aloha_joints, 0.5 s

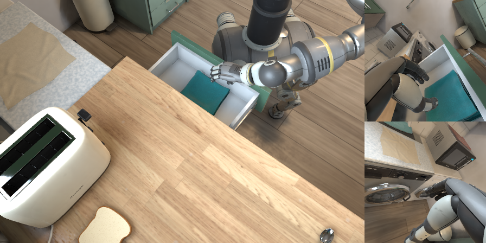R joints 107 23 -92 110 -119 87 -92, 550 23 1115, 0 0 -100, 100 0 0, 81, tips 13 -10 103, 18 89 104, 3 89 105, -11 90 102, -24 88 86. L joints -50 48 43 111 113 -48 -70, 323 436 895, 22 -18 -96, -79 55 -29, 37, tips 13 -16 104, 17 -65 105, 4 -67 105, -11 -64 102, -23 -65 92. Torso joints 266. Camera 481 965 1696, -1 -43 -90, -99 9 -4
[-0.876, 0.832, 0.751, 1.934, 1.979, -0.836, -1.223, 0.45, 0.013, -0.016, 0.104, 0.017, -0.065, 0.105, 0.004, -0.067, 0.105, -0.011, -0.064, 0.102, -0.023, -0.065, 0.092, 1.873, 0.395, -1.602, 1.917, -2.069, 1.522, -1.599, 1.00, 0.013, -0.010, 0.103, 0.018, 0.089, 0.104, 0.003, 0.089, 0.105, -0.011, 0.090, 0.102, -0.024, 0.088, 0.086, 0.266]

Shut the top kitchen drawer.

[-0.863, 0.591, 0.750, 2.088, 1.890, -0.750, -1.193, 0.28, 0.013, -0.022, 0.104, 0.017, -0.055, 0.105, 0.004, -0.057, 0.105, -0.011, -0.055, 0.102, -0.024, -0.057, 0.092, 1.867, 0.394, -1.606, 1.911, -2.072, 1.516, -1.602, 1.00, 0.013, -0.010, 0.103, 0.018, 0.089, 0.104, 0.003, 0.089, 0.105, -0.011, 0.090, 0.102, -0.024, 0.088, 0.086, 0.267]
